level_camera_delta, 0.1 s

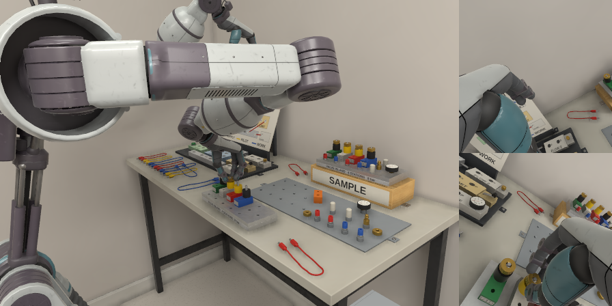R -27 426 1138, 5 100 4, 85 -6 52, 14, tips 21 40 153, 34 75 154, 9 74 154. L 50 46 1352, 0 100 0, -79 0 -62, 119, tips 22 14 152, 30 -130 154, 6 -130 154. Camera 1372, -2 29 96, 100 7 0

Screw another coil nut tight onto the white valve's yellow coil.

R500501502498557498486t503523492i498490496m499490496 L500500499
